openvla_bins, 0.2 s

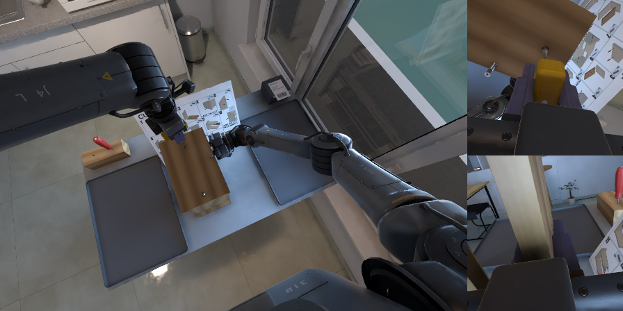R -149 -1 785, -91 38 -13, -40 -86 30, 20. L -166 -61 586, -1 33 94, -63 -74 25, 26. Base. Camera 962, 0 -33 -94

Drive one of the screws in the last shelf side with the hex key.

128 128 128 128 128 128 0 128 128 128 128 147 186 0 128 128 128
